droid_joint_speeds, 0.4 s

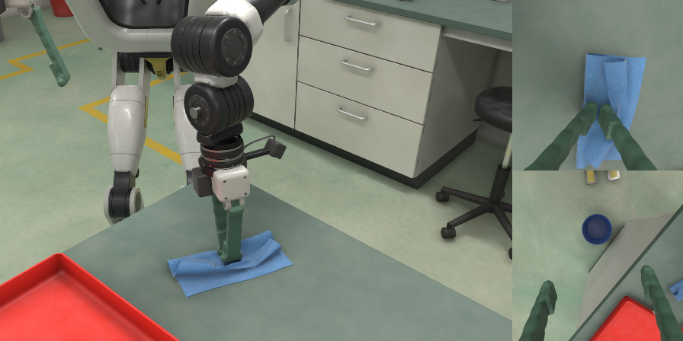R joints 145 17 -101 97 -84 23 168, 557 -123 1065, 0 0 -100, 0 100 0, 124. L joints 120 13 -109 55 -71 5 64, 723 212 835, 10 3 -99, 94 34 10, 4. Torso joints 411. Camera 1388 230 1408, -84 3 -54, 3 100 0

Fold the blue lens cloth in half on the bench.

[0.00, 0.00, 0.00, 0.00, 0.00, 0.00, 0.00, 0.00, 0.00, 0.00, 0.00, 0.00, 0.00, 0.00, 0.00, 0.86, 0.000]
